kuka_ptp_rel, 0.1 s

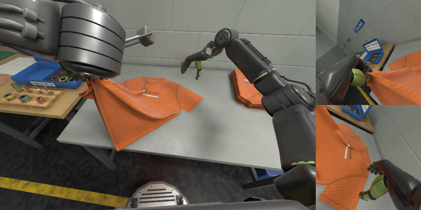R joints 81 36 -60 66 84 -74 -20, 633 -209 971, 0 0 -100, 71 70 0, 73, tips 15 3 125, 21 91 126, 4 90 125, -12 91 122, -27 92 108. L joints 152 24 -115 129 89 -102 126, 395 165 1134, 32 27 -91, -70 -58 -42, 0, tips 12 -46 121, 22 -55 126, 2 -56 126, -12 -49 122, -28 -51 109. Torso joints 356. Base. Head -3 48. Camera 101 -5 1323, 67 -3 -74, -5 -100 0

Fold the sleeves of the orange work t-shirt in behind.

R: PTP_REL {A1 0.11, A2 -0.33, A3 -0.12, A4 -0.31, A5 -0.13, A6 -0.01, A7 0.02}
R: GRIP(73.0)
L: PTP_REL {A1 -0.09, A2 0.36, A3 -0.23, A4 0.08, A5 -0.32, A6 0.15, A7 -0.17}
SET_base({forward 2.6, left 4.3, turn_left 0.49})
